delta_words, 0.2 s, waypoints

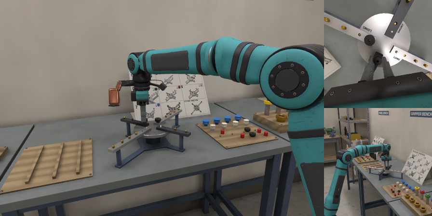R -84 314 854, 0 100 0, 10 0 -100, 23. Camera 412, -1 30 95, 100 2 0

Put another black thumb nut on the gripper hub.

R right 1 down 3 away 3 cw 36 close 23
